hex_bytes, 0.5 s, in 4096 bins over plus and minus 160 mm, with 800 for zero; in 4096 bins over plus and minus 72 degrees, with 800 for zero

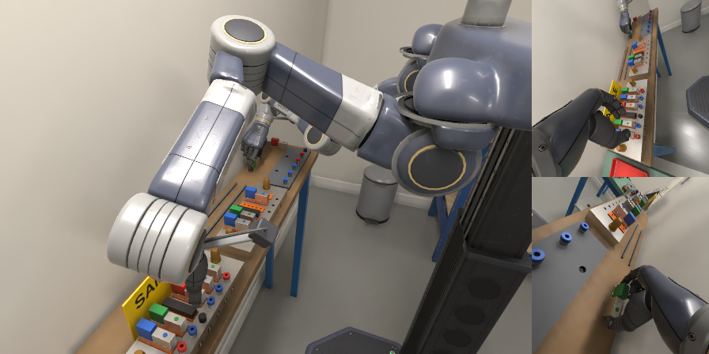R -32 566 1031, -17 98 6, -35 0 -94, 46, tips 15 5 125, 15 88 125, 6 44 74, -10 40 66, -21 39 60. L -101 401 325, 0 100 0, 24 0 -97, 27, tips 15 -26 124, 24 -67 125, 6 -67 125, -10 -40 66, -21 -39 59. Base. Camera 581, 1 52 85, 100 -2 0

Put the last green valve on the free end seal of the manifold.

800800800800800800B4381297B7C08286947B48008017B28027FE7BD8107FA7C1800800800800800800B7C800800800800800800800800800800800800800800800800800800
